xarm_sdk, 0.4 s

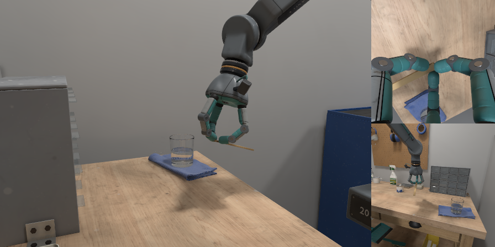R 509 -181 165, 36 13 -93, 73 -66 19, 10, tips 0 -15 132, 9 5 132, -11 7 132. Camera 805 414 339, -35 -91 -20, -93 36 -1
arm.set_servo_cartesian([508.6, -181.5, 164.8, 168.6, -19.3, 52.0])
arm.set_gripper_position(61)
arm.move_thumb(0.0, -15.5, 132.5)
arm.move_index(8.9, 5.4, 131.7)
arm.move_middle(-11.2, 7.4, 132.4)

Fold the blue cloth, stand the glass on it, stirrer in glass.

arm.set_servo_cartesian([517.6, -269.7, 224.7, 159.4, -31.7, 59.4])
arm.set_gripper_position(0)
arm.move_thumb(0.0, -12.5, 130.7)
arm.move_index(7.4, 4.7, 131.0)
arm.move_middle(-7.9, 2.8, 129.3)
